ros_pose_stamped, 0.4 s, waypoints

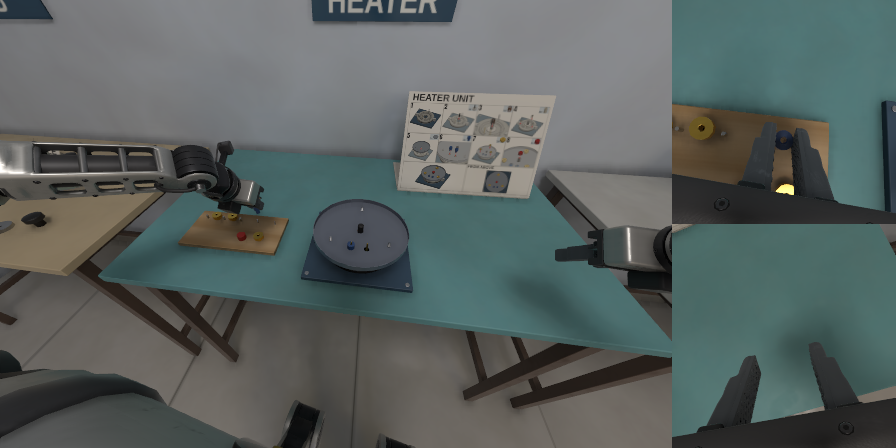R 450 -299 955, 57 4 -82, 6 -100 0, 45. L 489 354 885, 57 4 -82, 7 -100 0, 16. Base. Head 17 44. Camera 118 24 1251, 69 21 -70, 29 -96 0
right_pose: {position: {x: 0.4500, y: -0.2994, z: 0.9554}, orientation: {x: -0.953, y: -0.031, z: -0.300, w: 0.010}}
right_gripper: {position: 0.0454}
left_pose: {position: {x: 0.4893, y: 0.3537, z: 0.8847}, orientation: {x: -0.953, y: -0.032, z: -0.300, w: 0.009}}
left_gripper: {position: 0.0159}
base: {forward: 0.0000, left: 0.0000, turn_left: 0.000}
head: {pan: 0.293, tilt: 0.770}

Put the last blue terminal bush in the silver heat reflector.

right_pose: {position: {x: 0.4502, y: -0.2995, z: 0.9550}, orientation: {x: -0.953, y: -0.031, z: -0.300, w: 0.010}}
right_gripper: {position: 0.0458}
left_pose: {position: {x: 0.4695, y: 0.2188, z: 0.9410}, orientation: {x: -0.945, y: 0.122, z: -0.299, w: -0.040}}
left_gripper: {position: 0.0101}
base: {forward: 0.0001, left: 0.0000, turn_left: 0.000}
